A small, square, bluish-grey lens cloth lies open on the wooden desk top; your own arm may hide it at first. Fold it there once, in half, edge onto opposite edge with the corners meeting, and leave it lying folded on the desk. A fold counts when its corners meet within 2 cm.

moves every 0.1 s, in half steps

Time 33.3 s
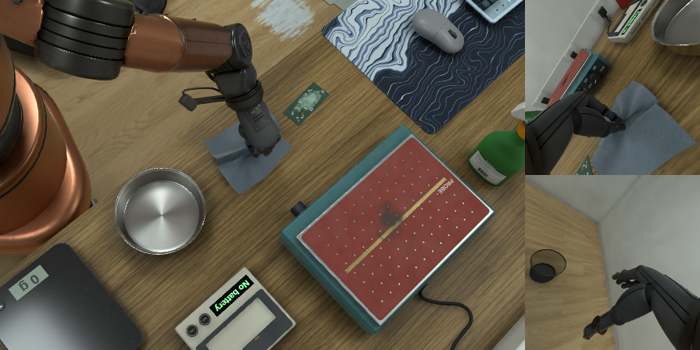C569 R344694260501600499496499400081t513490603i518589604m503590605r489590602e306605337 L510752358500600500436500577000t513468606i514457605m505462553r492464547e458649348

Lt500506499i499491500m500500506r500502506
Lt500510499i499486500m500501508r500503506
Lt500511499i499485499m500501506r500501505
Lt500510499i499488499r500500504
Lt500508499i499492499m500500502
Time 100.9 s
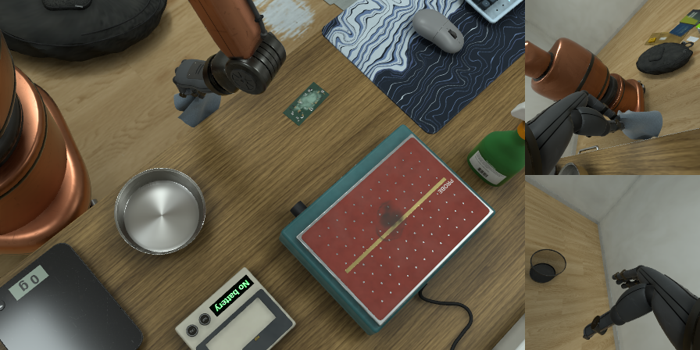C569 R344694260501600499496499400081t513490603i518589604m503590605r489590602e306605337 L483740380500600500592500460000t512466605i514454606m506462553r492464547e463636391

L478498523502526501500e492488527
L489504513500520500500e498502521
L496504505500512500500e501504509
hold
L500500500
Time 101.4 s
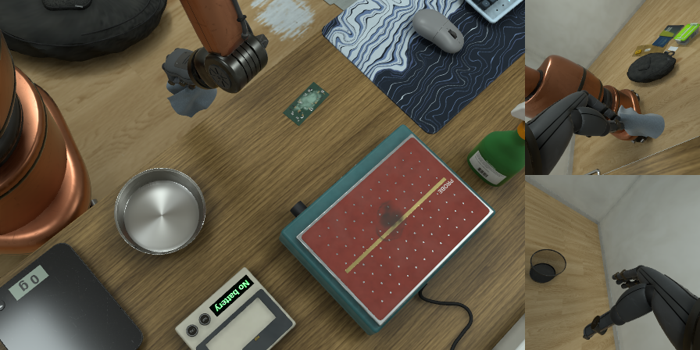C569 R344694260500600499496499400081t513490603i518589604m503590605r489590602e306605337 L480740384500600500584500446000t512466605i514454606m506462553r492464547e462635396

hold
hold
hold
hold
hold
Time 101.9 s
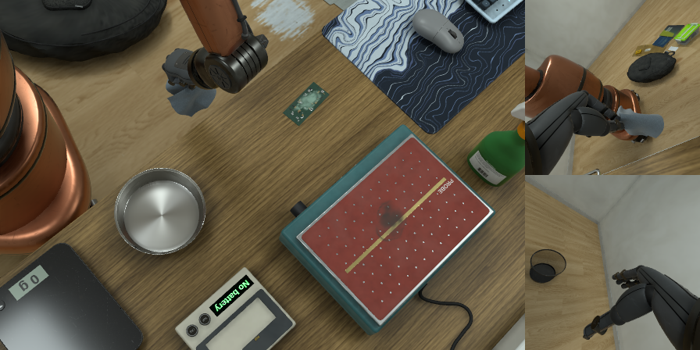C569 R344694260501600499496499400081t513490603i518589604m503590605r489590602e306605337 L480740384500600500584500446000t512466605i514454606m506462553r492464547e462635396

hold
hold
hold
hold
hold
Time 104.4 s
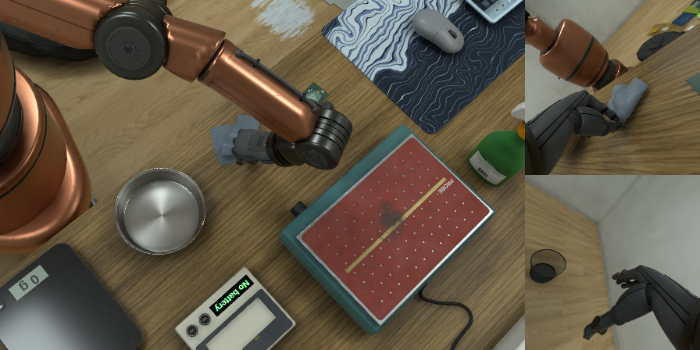C569 R345694260500600499496499400081t513490603i518589604m503590605r489590602e306605337 L509751354499600500595501468000t512466605i514454606m506462553r492464547e467680367

hold
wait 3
L500498500
Lt501488496i502512496m500500501r500500501
L501498498t501498498i501503498m500501504r500501504
Lt500509499i499492499m500502508r500502506
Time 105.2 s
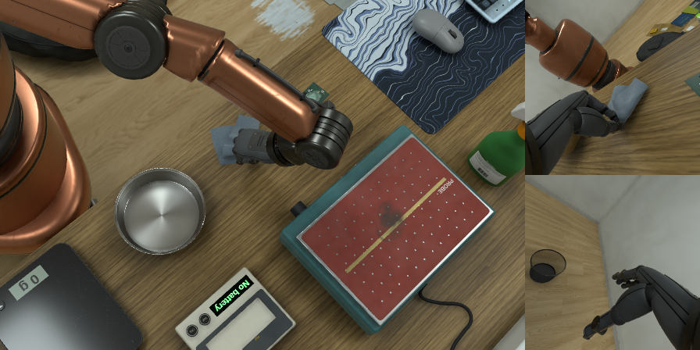C569 R344694260500600499496499400081t513490603i518589604m503590605r489590602e306605337 L509751354500600500595501468000t512466605i514454606m506463555r492465549e467680367

Lt500512499i498487500m500500507r500501505
Lt500512500i498488500m500500503r500501505
Lt500507500i499494500m500500502
hold
hold
L500498500500498500500m500500501
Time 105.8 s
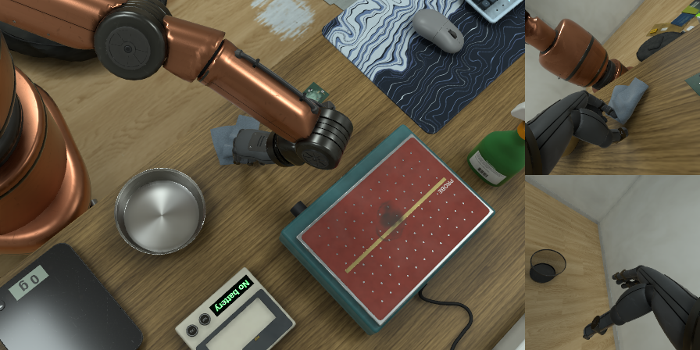C569 R344694260500600499496499400081t513490603i518589604m503590605r489590602e306605337 L509751354499600500595501468012t512478604i512443605m506463561r492466555e466680367

hold
L500494500498494499500
L500488500500488500500i500501500
L499480502500482500500
L497474503500476500500
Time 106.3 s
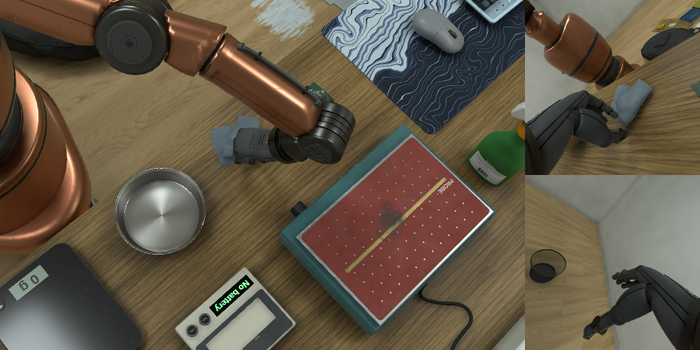C569 R344694260500600499496499400081t513490603i518589604m503590605r489590602e306605337 L509748354500600500597500477012t512478604i512443605m506463562r492466555e467678369

L494462509500468500500e513450555
Re500500500 L489454513500464500500
L485450516498462499500
L483450517498462499500
L483468515499446502500
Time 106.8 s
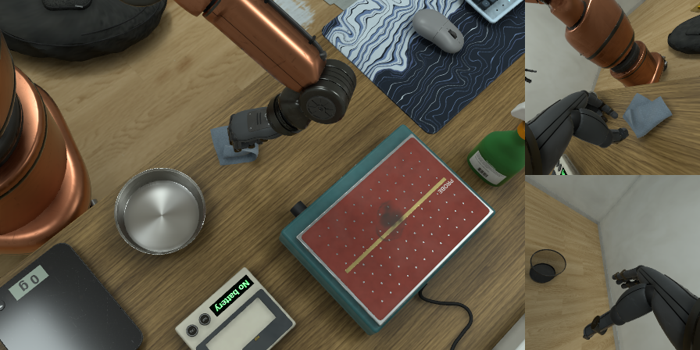C569 R344694260501600499496499400081t513490603i518589604m503590605r489590602e306605337 L507738356500600500600500505012t512478604i512444605m506463562r492466555e469661385

L493484508499418502500
L499496504497398501500e486460585
L501498503498390499500
L499498502498390499500
L500498500497390501500
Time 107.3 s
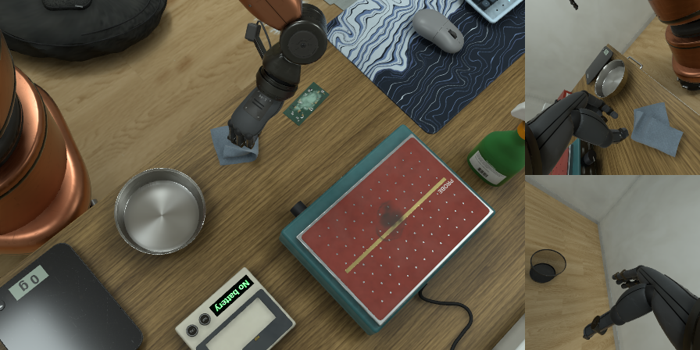C569 R344694260501600499496499400081t513490603i518589604m503590605r489590602e306605337 L505735358500600501555499583012t512478604i512444605m506463562r492466555e465648405

L500498500497388501500
L502500501498388499500
L500498504498406499500
L496496511500436500500
L495496513500458500500
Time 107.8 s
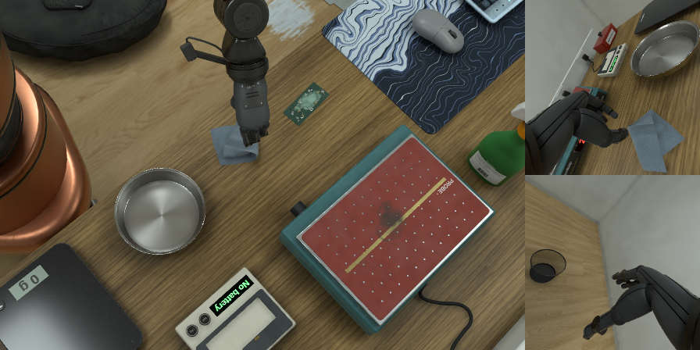C569 R344694260501600499496499400081t513490603i518589604m503590605r489590602e306605337 L505735358499600500475500597012t512478604i512444605m506463562r492466555e457634414

L495496513499466497500e488480504
L496498511499474497500e491482496
L497500507500488500500e495490496
Le501498498
L501500498500500500500
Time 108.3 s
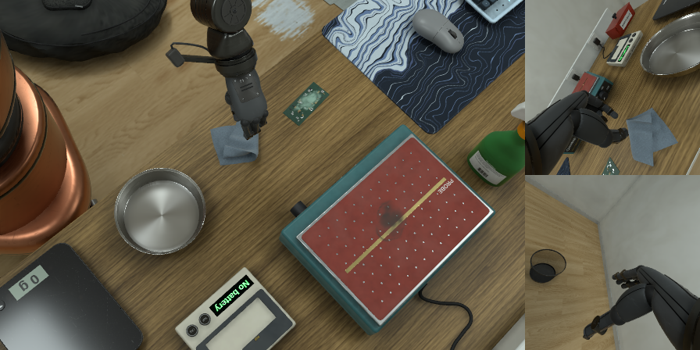C569 R344694260501600499496499400081t513490603i518589604m503590605r489590602e306605337 L504734361500600500454500589012t512478604i512444605m506463562r492466555e455630414

hold
hold
L500498500500496500500t501497499i501504499
L500498500500490500500t501492498i502508498m500500499r500500499
L500498500500486500500t500498500i500503500m499500500r500500501e497494497
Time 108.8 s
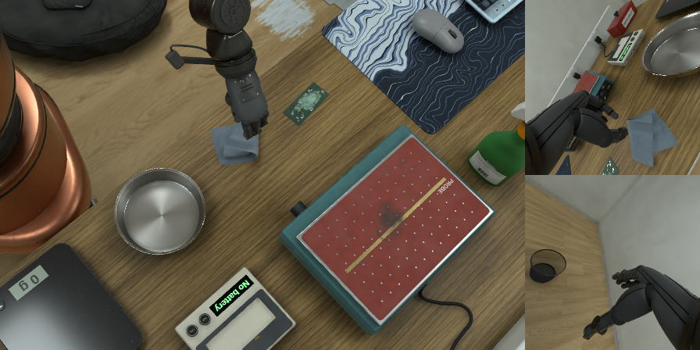C569 R344694260500600499496499400081t513490603i518589604m503590605r489590602e306605337 L504734361500600500450500587007t513476604i513447605m506463562r492466555e455630414

L500500500500486500500t500495499i500505499m500500499r500500499
L500500500500488500500t501491498i501508498m500500497r500500497e498494495
L500498500500486500500t500502501i500497501m500500501r500500501e498494495
L498498499500486500500r500500501e499494497
L490508498500490504500t499507502i499492502m500500502r500500502e504486474
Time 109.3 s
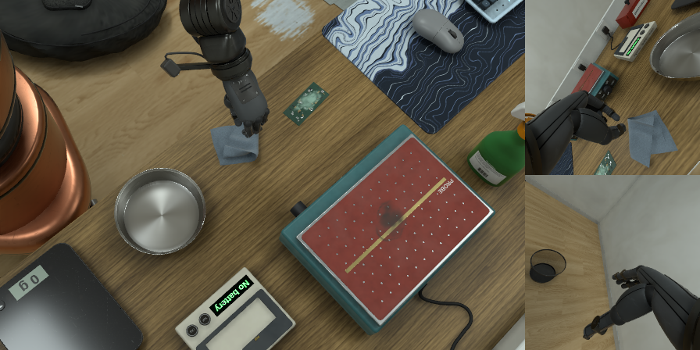C569 R344694260501600499496499400081t513490603i518589604m503590605r489590602e306605337 L504734361500600500440500580004t513473604i513449605m505464561r492466555e454628413

L488510497500490504500m500500501e505472433
L502498501501486498500e501464416
L508490501500484496500
L506492502499484497500
L501500503500486500500
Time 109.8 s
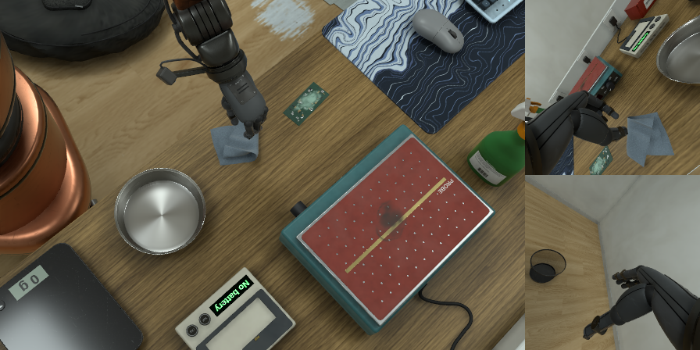C569 R344694260501600499496499400081t513490603i518589604m503590605r489590602e306605337 L504734361500600500430500572009t513476605i513445606m505464562r492466555e454622398

L500498500500488500500
L498500499500482500500e497488460
L498500499499462502500
L499500497499444502500e488482405
L500498500500438500500
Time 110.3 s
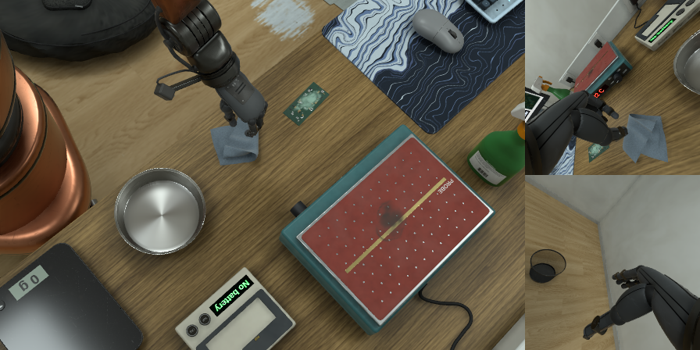C569 R344694260500600499496499400081t513490603i518589604m503590605r489590602e306605337 L503735361499600500413499549009t513476605i513445606m505464562r492466555e453619384

L500498500500444500500e480492398
L499502504502454501500e478502388
L500502500502460501500e473510384
L501500498500462500500e468518391
L500500500500464500500
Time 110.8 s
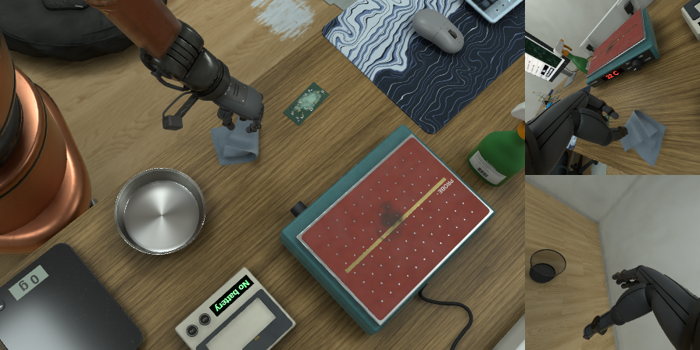C569 R344694260500600499496499400081t513490603i518589604m503590605r489590602e306605337 L504735361499600500401499512009t513476605i513445606m505464562r492466555e447619356

L500500500502464501500
L499502502502446501500
L498500499502422501500
L501498498503404499500
L502498501503394499500
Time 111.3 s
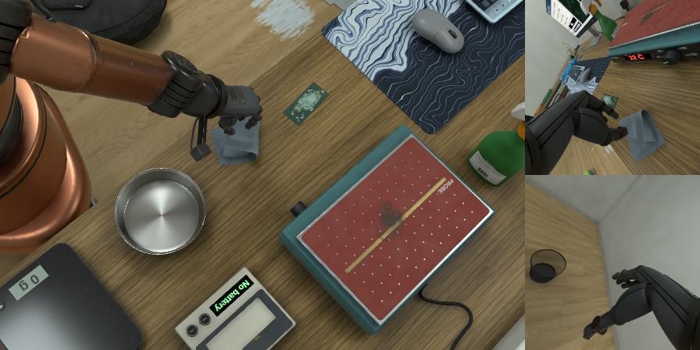C569 R344694259501600499496499400081t513490603i518589604m503590605r489590602e306605337 L504734361499600500412499452009t513476605i513445606m505464562r492466555e436629332

L497504501503402499500
L490512498502430501500
L483522495500454500500
L479534494500464500500
L483538495500470500500
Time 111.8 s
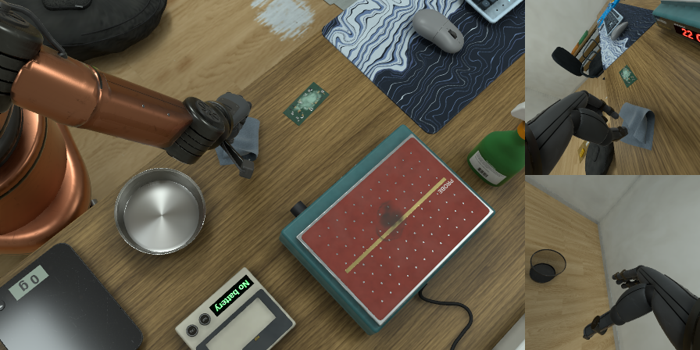C569 R344694260501600499496499400081t513490603i518589604m503590605r489590602e306605337 L501739360500600500457500410009t513476605i513445606m505464562r492466555e438635330

L489536496500476500500
L493526497500484500500
L494512498
L498502499
hold
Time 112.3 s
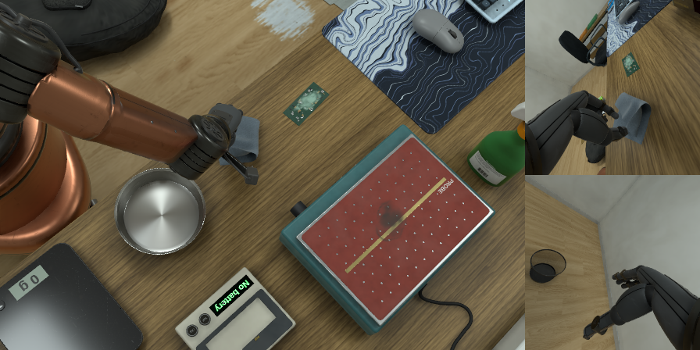C569 R344694260501600499496499400081t513490603i518589604m503590605r489590602e306605337 L499744359500600500468500405009t513476605i513445606m505464562r492466555e440639330

hold
L508506497500504500500e510502508
L516514493500506500500
L517520494500506500500
L513524494499506502500
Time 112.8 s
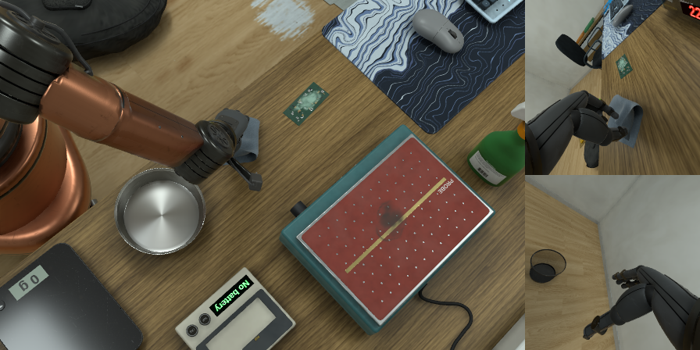C569 R345694260500600499496499400081t513490603i518589604m503590605r489590602e306605337 L502748358500600500465500406009t513476605i513445606m505464562r492466555e442641331

L507522498500504500500e513516505
L503518499e510510506
hold
hold
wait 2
L500500500t500494500i500506500
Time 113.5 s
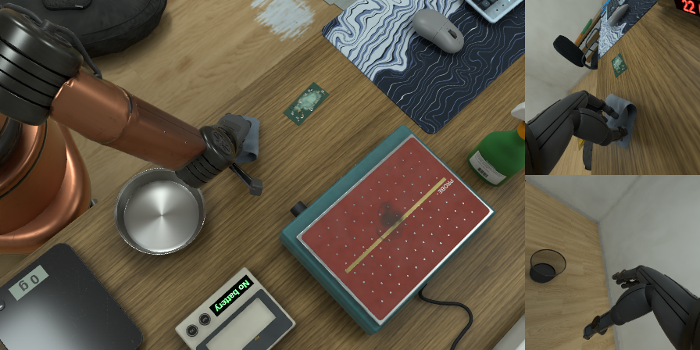C569 R344694260501600499496499400081t513490603i518589604m503590605r489590602e306605337 L502751357500600500463500407009t513476605i513445606m505464562r492466555e445644332

L500502500
Lt500494500i500506500
Lt500495500i501507500
Lt500495500i501506500
Lt500495500i501507499
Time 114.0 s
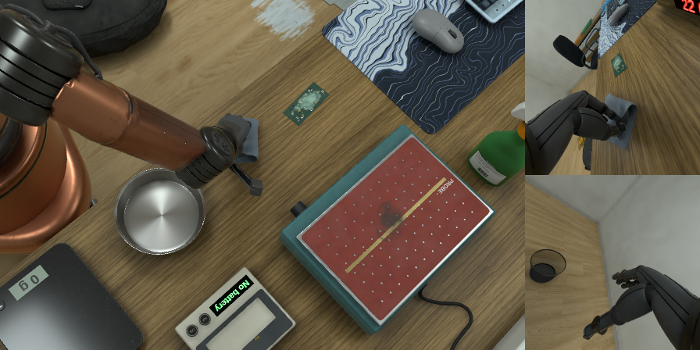C569 R344694260501600499496499400081t513490603i518589604m503590605r489590602e306605337 L502751357500600500463500407000t513468605i514454606m505464562r492466555e445644332

Lt500494500i501507498
Lt500494499i501507498
Lt500492499
Lt500492497i501507497m500500499
Lt501488496i502512496m500500497r500500498
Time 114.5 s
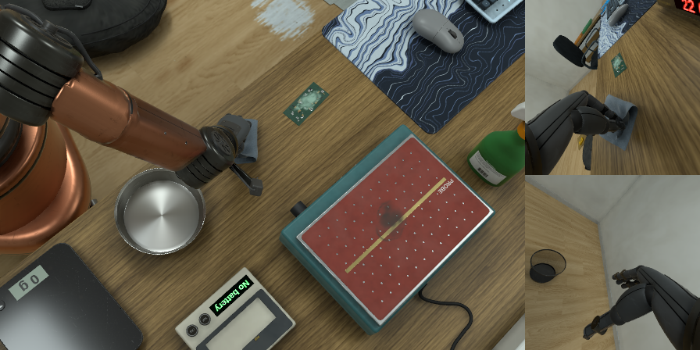C569 R344694260501600499496499400081t513490603i518589604m503590605r489590602e306605337 L502751357500600500463500407000t513466606i514455606m505464562r492466555e445644332

Lt501486496i503514495
Lt501486496m500500497r500500497
Lm500500497
Lr500500498
Li497513495m500500497r500500498
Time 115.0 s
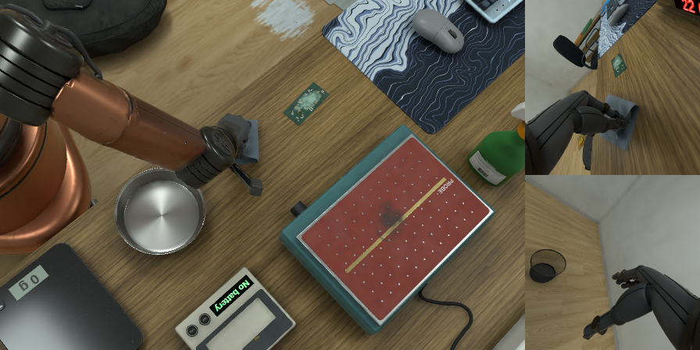C569 R344694260501600499496499400081t513490603i518589604m503590605r489590602e306605337 L502751357500600500463500407000t515466606i519456606m505463558r492466552e445644332

Lr500500498
L502496501500504504500m500500497r500500498e510494513
L504490501503508508500r500500498e513488520
L506486502507512516500m500500498r500500498e519486529
L505486498511518522500m500499498r500499498e523490533
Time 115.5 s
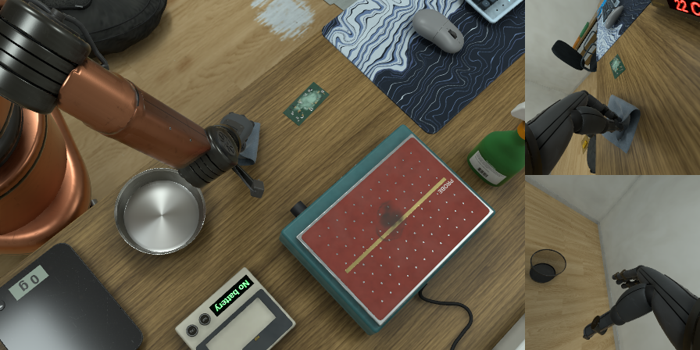C569 R344694260500600499496499400081t513490603i518589604m503590605r489590602e306605337 L503750358494600503459500409000t510466606i514457606m505463554r492466549e447642336

L507484498513522522500e522492530
L509484499512526520500e518494526
L510486497512530518500r500499499e513494522
L510486497511532515500e506496511
L510486497510534513500
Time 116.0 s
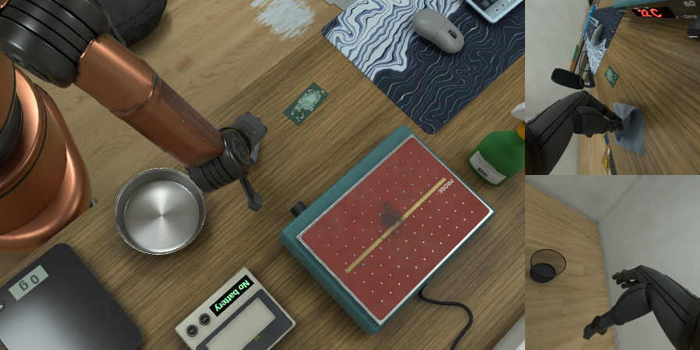C569 R344694260500600499496499400081t513490603i518589604m503590605r489590602e306605337 L505746357479596518437500422000t510466606i514457605m505462553r492465547e451640342

L508488497512536513500r500499500
L508488497513536511500
L512488496512536509500
L512488496510536506500
L510490497509536506500
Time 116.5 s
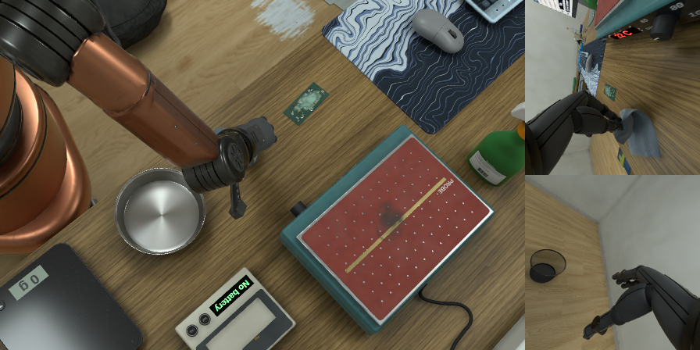C569 R344694260500600499496499400081t513490603i518589604m503590605r489590602e306605337 L507743357478591535415500447000t510466606i514457605m505462553r492464547e450638341

L508492497507538503500
L510492497507538503500
L510494497506538502500
L512496498504538500500e483494483
L512496498504540500500e479498477
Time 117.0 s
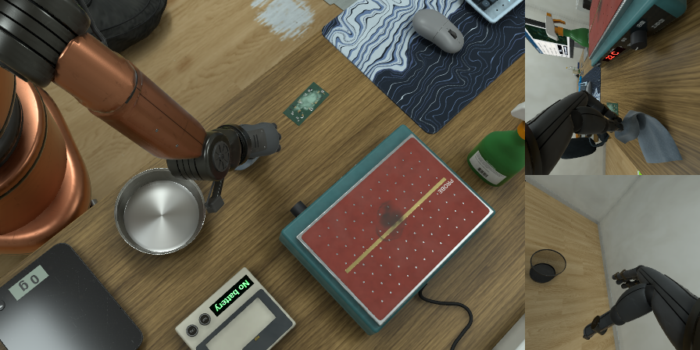C569 R344694260500600499496499400081t513490603i518589604m503590605r489590602e306605337 L511741357491588546402500480000t509466606i514457605m505462553r492464547e446636339

L512498498503540499500e478500474
L512498498501538498500e478504474
L509498499500534500500e482508476
L504500500499520502500e489506485
L502500501500508500500
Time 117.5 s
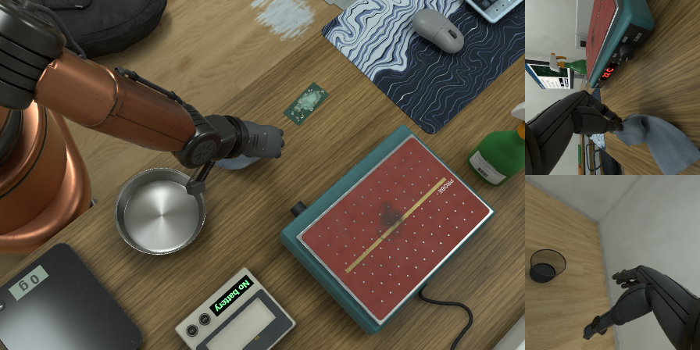C569 R344694260501600499496499400081t513490603i518589604m503590605r489590602e306605337 L513741356505588548401500510000t509466606i514457605m505462553r492464547e442637333

hold
L500498500
hold
hold
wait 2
L503500499499512502500
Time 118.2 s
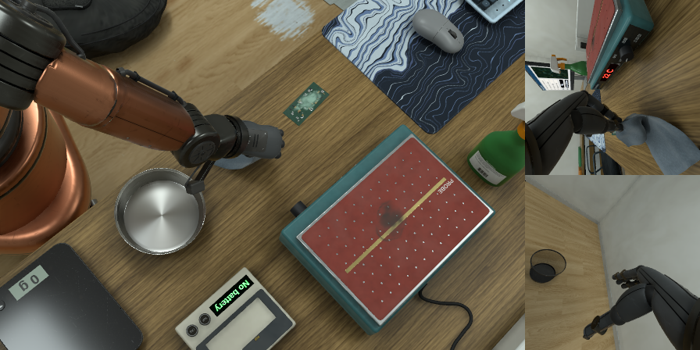C569 R344694260500600499496499400081t513490603i518589604m503590605r489590602e306605337 L513741356506587548401500511000t509466606i514457605m505462553r492464547e442636333

L503500497497526501500
L506498496496534500500
L508496490494538500500
L509496488493540502500
L509498488495538502500
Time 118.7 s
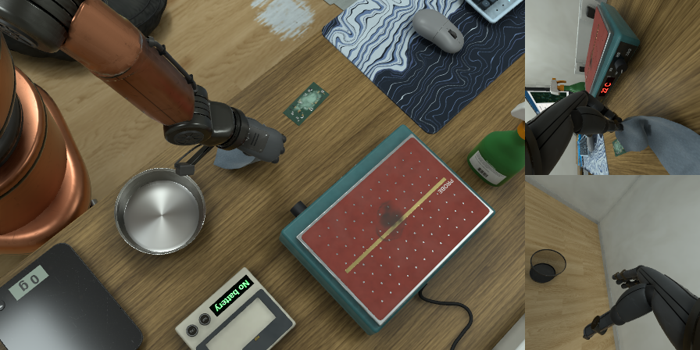C569 R344694260501600499496499400081t513490603i518589604m503590605r489590602e306605337 L515741354518589541408500540000t509466606i514457605m505462553r492464547e450630348

L508498490495538502500
L508500490494538504500
L508500490494538504500
L509502488494538504500
L509504488493538506500
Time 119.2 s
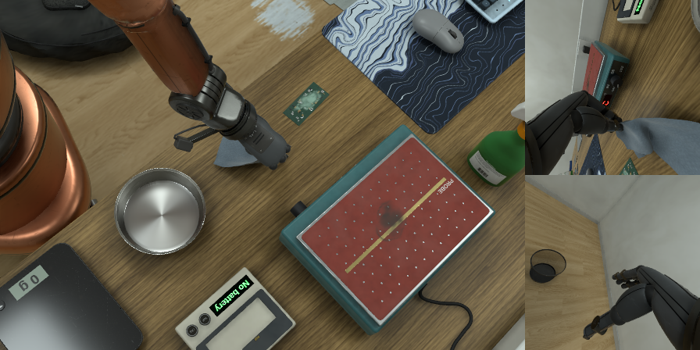C569 R344694260501600499496499400081t513490603i518589604m503590605r489590602e306605337 L518741351527592529427500569000t509466606i514458605m505462553r492464547e456629364

L506506490493538508500
L506508490493540508500
L506508490495538507500
L506508491497536507500
L501510492496534509500e520542602
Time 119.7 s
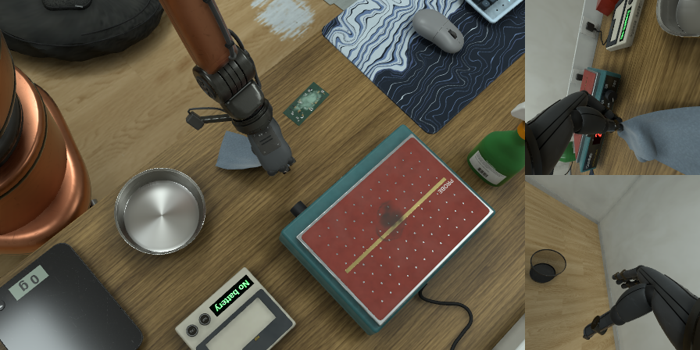C569 R344694260501600499496499400081t513490603i518589604m503590605r489590602e306605337 L520743347528595515455499589000t509466606i514458605m505462553r492464547e462633383

L504504500496524505500e512540593
L506498502
hold
hold
hold
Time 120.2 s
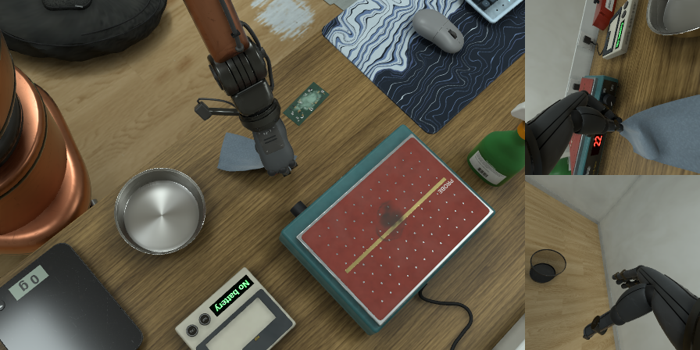C569 R344694259501600499496499400081t513490603i518589604m503590605r489590602e306605337 L520744347527596510465500594000t509466606i514458605m505462553r492464547e464639395

L496504499499502502500
L485518490502510507500
L492510493500512506500e503578600
L511494504497510501500e495586604
L513492505497510503500e491578576
